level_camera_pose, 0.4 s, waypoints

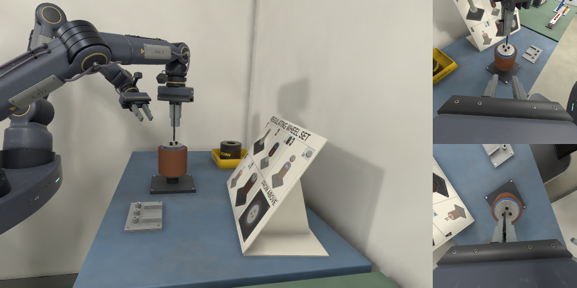R -133 138 887, -1 100 0, -96 0 26, 4. L -266 140 1009, 56 61 -55, -70 0 -71, 30. Base. Camera 363, 1 23 97, 100 -4 0
R467534472499600500404500526004 L433535502556561445430500429030 B500500500

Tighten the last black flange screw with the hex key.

R466535473500600500419500441000 L433535502556562445430500429030
